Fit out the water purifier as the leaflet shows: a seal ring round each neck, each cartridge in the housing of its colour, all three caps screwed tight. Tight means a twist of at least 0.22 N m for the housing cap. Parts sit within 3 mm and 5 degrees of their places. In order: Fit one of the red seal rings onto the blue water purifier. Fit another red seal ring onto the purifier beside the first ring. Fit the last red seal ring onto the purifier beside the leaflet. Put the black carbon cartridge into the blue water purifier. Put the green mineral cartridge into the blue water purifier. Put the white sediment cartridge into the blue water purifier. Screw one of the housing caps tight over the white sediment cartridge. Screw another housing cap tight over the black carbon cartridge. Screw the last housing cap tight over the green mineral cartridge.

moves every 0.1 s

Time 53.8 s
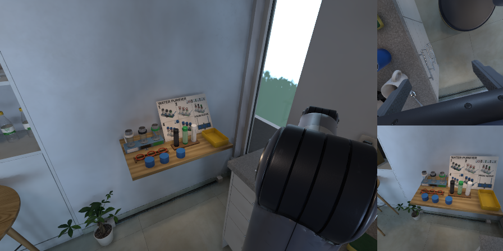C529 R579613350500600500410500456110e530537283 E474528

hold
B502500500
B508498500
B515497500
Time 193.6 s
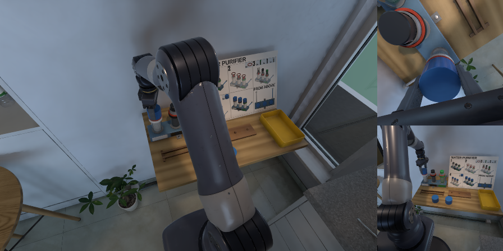C549 R463643389500600500497500400057e499546323 E483550

R502499498500511500500
R501499498500514500500
R501499498500515500507
R502499498500514500500
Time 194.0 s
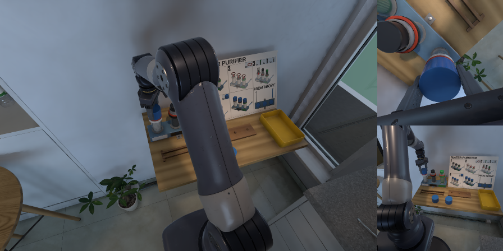C549 R463643389501600500478500402058e499546323 E483550

R502500498500514501500
R501500498500514501500
R501499498500513500500
R501499498500508500500
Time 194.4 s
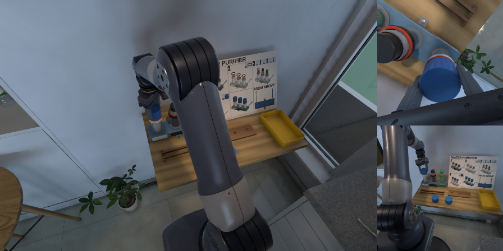C549 R463643390500600500461500408058e499546323 E483550

hold
hold
R501499498500504500500
R501499498500508500500
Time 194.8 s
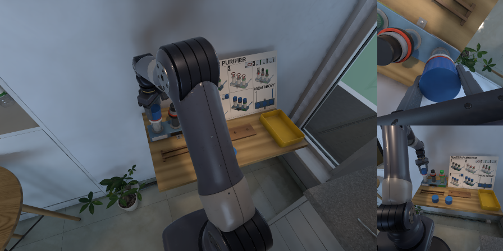C549 R463643390500600500458500409058e499546323 E483550

R501499498500509500500
R501499498500509500500
R501499498500506500500
hold
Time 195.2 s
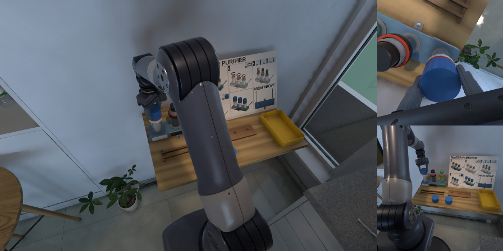C549 R463643390500600500448500414057e499546323 E483550

hold
R501500498500502500506
R500500498500504500500
R500500498500504500500
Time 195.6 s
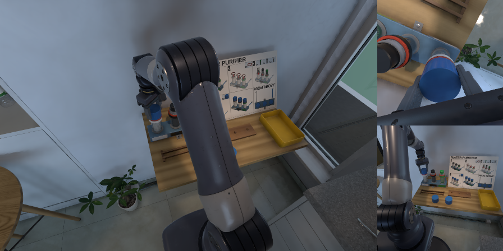C549 R463643390500600500446500416057e499546323 E483550

R500500498500505500500
R501499498500505500500
R501499498500505500500
hold
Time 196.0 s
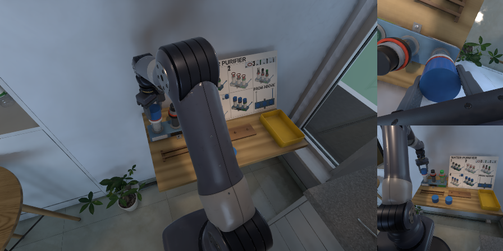C549 R463643389500600500442500418058e499546323 E483550

hold
R500499499500502500518
hold
hold
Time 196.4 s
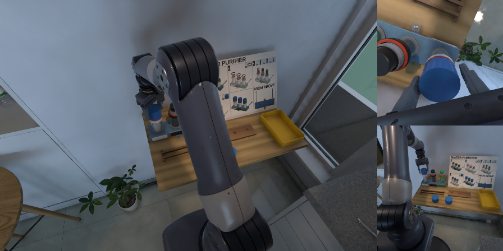C549 R463643390500600500441500419073e499546323 E483550

R501500499
hold
hold
hold
R501491499
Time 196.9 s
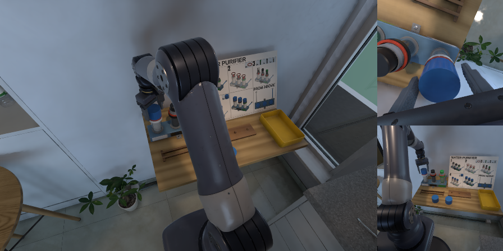C549 R463643389500600500440500420075e499546323 E483550

R501481499
R501472499500499501500
R503466498500496500500
R509463494500492500500
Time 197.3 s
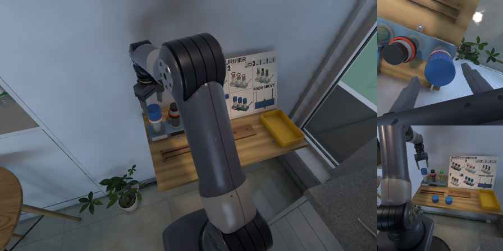C549 R464630389500600500444500417075e501543320 E483550

R516465487500489500500
R527477480500487500500
R534492474500486500500
R537503472500486500500
